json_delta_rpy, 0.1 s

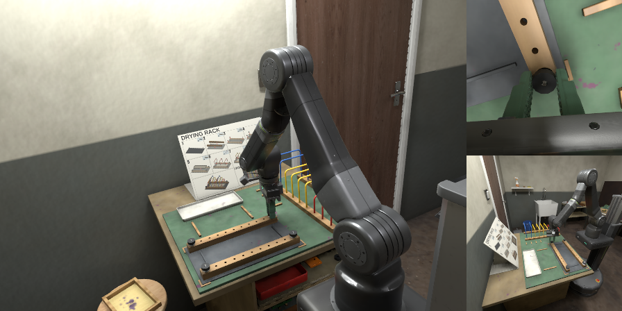R 525 -13 53, 0 0 -100, 97 -25 0, 25. Base. Camera -362 469 690, 86 -35 -37, -41 -91 -10

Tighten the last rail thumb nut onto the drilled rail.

{"arm": {"rotation": {"roll": 0.0, "pitch": 0.0, "yaw": -11.9}, "grip": 0.00}}
